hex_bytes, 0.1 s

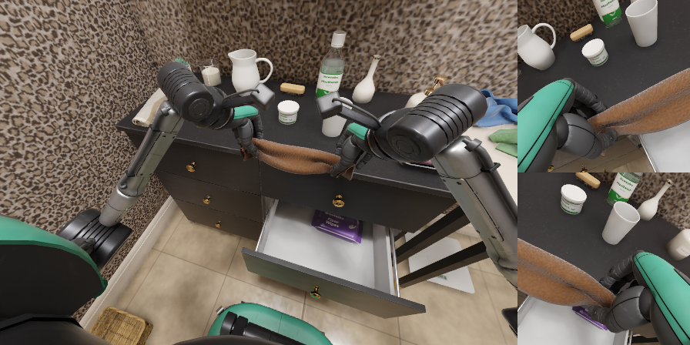R 152 321 281, -20 98 5, 31 1 95, 14, tips 18 30 125, 21 59 126, 4 59 126, -12 52 122, -27 53 109. L -22 318 339, 20 98 -6, -29 0 -96, 11, tips 18 -35 124, 21 -62 126, 3 -61 126, -12 -55 122, -27 -56 110. Base. Head 18 42. Camera 1266, -4 77 64, 100 5 0

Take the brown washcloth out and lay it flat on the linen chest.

800800800800800800FEA800800800800800800800800800800800800800800800800800800800800800FFF800800800800800800800800800800800800800800800807938800800800
